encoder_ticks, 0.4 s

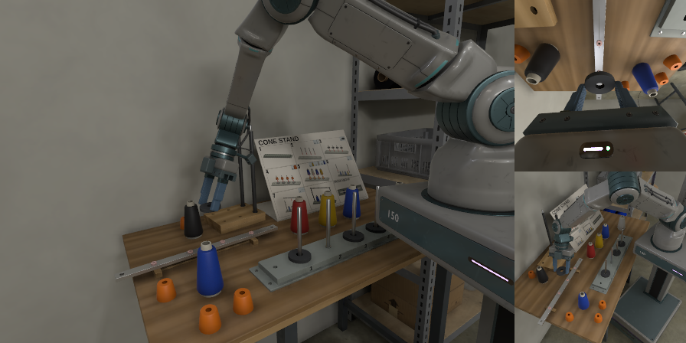R joints 15 51 -38 100 72 53 59, 531 -313 144, 36 18 -92, -44 90 1, 55. Torso joints 614. Base. Camera 534 410 392, -18 -96 -23, -98 20 -5
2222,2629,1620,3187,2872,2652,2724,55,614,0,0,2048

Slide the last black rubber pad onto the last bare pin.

2239,2528,1595,3324,2750,2710,2473,45,613,0,0,2048
